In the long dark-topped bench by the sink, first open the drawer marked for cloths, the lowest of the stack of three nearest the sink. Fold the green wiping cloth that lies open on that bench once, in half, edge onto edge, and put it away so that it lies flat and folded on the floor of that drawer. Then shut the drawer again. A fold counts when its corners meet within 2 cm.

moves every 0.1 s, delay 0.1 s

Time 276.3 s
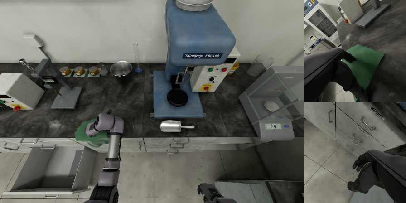C557 R568704227499590457500543590041t515519624i523575625m505575625r489540566l473538559e556635148 L416684314499600499600501494096t515513623i526396625m505393625r489460566l473462560e453651233 E500557

hold
L501502499
Lm500503501
hold
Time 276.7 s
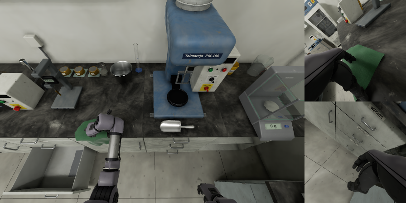C557 R568704227499590457500543590041t515519624i523575625m505575625r489540566l473538559e556635148 L416684314500600499600500494096t515513623i526396625m505393625r489460566l473462560e453651233 E500557

hold
Lm500503501
hold
hold
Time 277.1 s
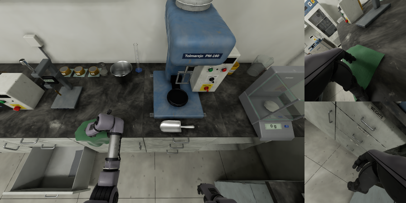C557 R568704227499590457500543590041t515519624i523575625m505575625r489540566l473538559e556635148 L416684314500600499600500494096t515513623i526396625m505394625r489460566l473462560e453651233 E500557

Lm500502501
hold
hold
Lm500502501
